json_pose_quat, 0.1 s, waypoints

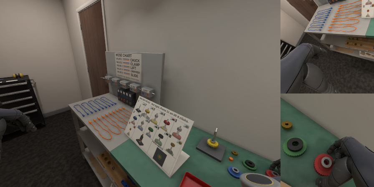R 437 -703 15, 16 21 -97, 79 -62 0, 48, tips 15 4 124, 15 89 126, 6 44 74, -10 40 66, -22 39 60. L 429 340 332, 0 0 -100, -100 0 0, 96, tips 15 12 123, 21 -106 124, 4 -106 125, -13 -107 122, -28 -104 102. Base. Camera 126 -10 593, 93 -9 -37, -9 -100 0
{"right": {"position": [0.437, -0.703, 0.015], "rotation": [0.059, -0.891, -0.434, -0.118], "gripper": 0.048, "thumb": [0.015, 0.004, 0.124], "index": [0.015, 0.089, 0.126], "middle": [0.006, 0.044, 0.074], "ring": [-0.010, 0.040, 0.066], "little": [-0.022, 0.039, 0.060]}, "left": {"position": [0.429, 0.340, 0.332], "rotation": [0.001, 0.707, -0.707, -0.001], "gripper": 0.096, "thumb": [0.015, 0.012, 0.123], "index": [0.021, -0.106, 0.124], "middle": [0.004, -0.106, 0.125], "ring": [-0.013, -0.107, 0.122], "little": [-0.028, -0.104, 0.102]}, "base": [0.000, 0.000, 0.000]}

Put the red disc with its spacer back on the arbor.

{"right": {"position": [0.437, -0.703, 0.016], "rotation": [0.059, -0.889, -0.439, -0.118], "gripper": 0.046, "thumb": [0.015, 0.006, 0.124], "index": [0.015, 0.088, 0.126]}, "left": {"position": [0.429, 0.341, 0.332], "rotation": [0.001, 0.707, -0.707, 0.000]}}
